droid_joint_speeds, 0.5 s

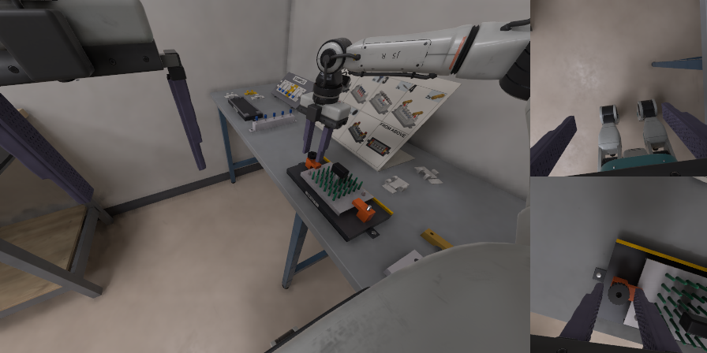R joints -52 127 49 87 -68 82 -75, 494 -374 77, 0 0 -100, -99 -17 0, 46. L joints 111 14 -68 90 -67 115 -94, 371 31 248, 0 0 -100, 0 -100 0, 128. Torso joints 280. Base. Head -26 43. Camera 145 -36 405, 66 -32 -68, -44 -90 0

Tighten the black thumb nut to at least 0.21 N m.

[0.01, 0.00, -0.01, 0.00, 0.01, 0.00, -2.05, 0.64, 0.00, 0.00, 0.00, 0.00, 0.00, 0.00, 0.00, 0.00, -0.002, 0.000, 0.000, 0.000, 0.00, 0.00]
